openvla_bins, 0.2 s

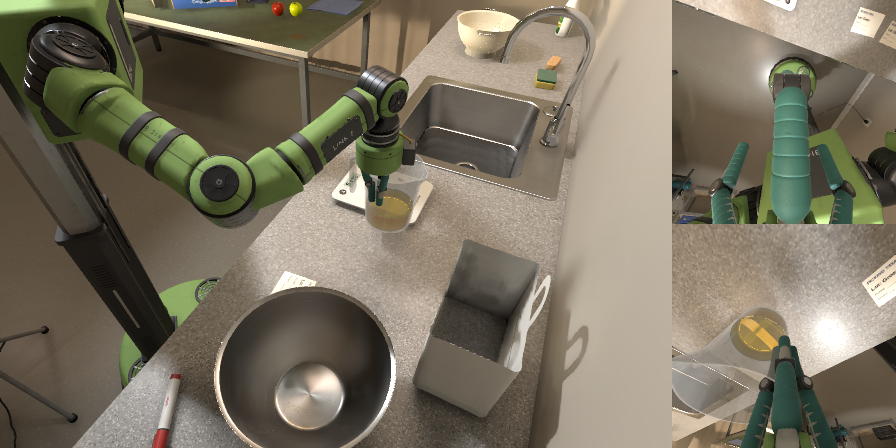R 81 -53 785, 4 65 76, -62 61 -49, 6. L -187 -419 724, 0 70 71, 31 68 -67, 102. Camera 673, 0 -70 -71

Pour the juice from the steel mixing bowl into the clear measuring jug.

134 106 150 129 125 127 0 128 128 128 128 128 128 255
